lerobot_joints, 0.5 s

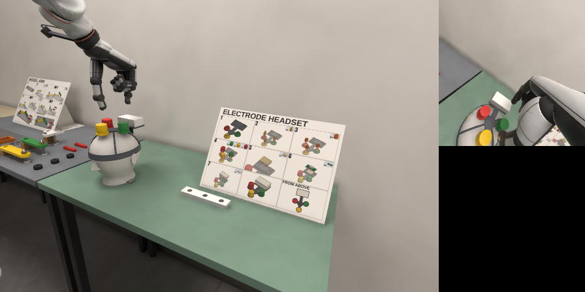R joints -16 6 112 -31 30 25, 640 144 1049, 2 -1 -100, 100 1 2, 50, tips 23 18 176, 21 117 178, 9 61 105, -14 58 94, -30 55 85. Torso joints 531. Base. Camera 81 -528 1210, 84 42 -36, 46 -89 4
{"j1.pos": -15.7, "j2.pos": 6.3, "j3.pos": 112.1, "j4.pos": -30.8, "j5.pos": 30.4, "j6.pos": 24.9, "grip.pos": 37, "thumb_x.pos": 22.6, "thumb_y.pos": 17.7, "thumb_z.pos": 176.2, "index_x.pos": 20.9, "index_y.pos": 117.3, "index_z.pos": 178.2, "middle_x.pos": 8.6, "middle_y.pos": 61.5, "middle_z.pos": 105.3, "ring_x.pos": -14.2, "ring_y.pos": 57.6, "ring_z.pos": 93.6, "little_x.pos": -30.4, "little_y.pos": 55.0, "little_z.pos": 85.0, "t1.pos": 530.5, "forward.pos": 0.0, "left.pos": 0.0, "turn_left.pos": 0.0}

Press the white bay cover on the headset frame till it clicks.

{"j1.pos": -16.2, "j2.pos": -4.2, "j3.pos": 120.7, "j4.pos": -29.9, "j5.pos": 33.5, "j6.pos": 22.5, "grip.pos": 39, "thumb_x.pos": 21.6, "thumb_y.pos": 15.1, "thumb_z.pos": 176.8, "index_x.pos": 21.0, "index_y.pos": 117.5, "index_z.pos": 178.2, "middle_x.pos": 8.7, "middle_y.pos": 61.7, "middle_z.pos": 104.9, "ring_x.pos": -14.3, "ring_y.pos": 57.6, "ring_z.pos": 93.8, "little_x.pos": -30.2, "little_y.pos": 55.6, "little_z.pos": 84.3, "t1.pos": 530.5, "forward.pos": 0.1, "left.pos": 0.2, "turn_left.pos": 0.0}
